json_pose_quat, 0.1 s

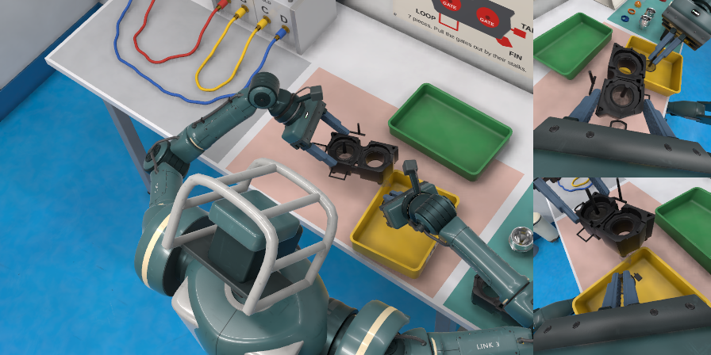R 418 -54 93, 33 63 -70, 88 -47 0, 6. L 460 103 126, 14 -71 -69, -98 -19 0, 73. Base. Camera -365 -492 1594, 39 39 -83, 54 -83 -14
{"right": {"position": [0.418, -0.054, 0.093], "rotation": [0.200, -0.790, -0.476, -0.332], "gripper": 0.006}, "left": {"position": [0.460, 0.103, 0.126], "rotation": [0.249, 0.710, -0.584, 0.305], "gripper": 0.073}, "base": [0.000, 0.000, 0.000]}

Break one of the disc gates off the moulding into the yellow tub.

{"right": {"position": [0.425, -0.058, 0.056], "rotation": [0.196, -0.792, -0.477, -0.326], "gripper": 0.000}, "left": {"position": [0.459, 0.103, 0.127], "rotation": [0.250, 0.710, -0.583, 0.306], "gripper": 0.064}}
